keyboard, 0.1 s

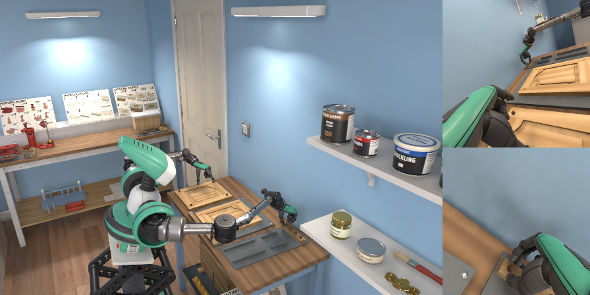R 313 1043 1501, 0 100 0, 88 0 47, 19, tips 15 29 124, 24 64 125, 6 64 125, -10 40 66, -21 39 59. L -116 980 1853, 21 91 -36, -87 34 35, 72, tips 15 12 123, 15 -105 124, 6 -44 74, -10 -40 66, -21 -40 59. Base. Camera 1089, -1 38 93, 100 2 0

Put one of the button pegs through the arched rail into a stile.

L> x1
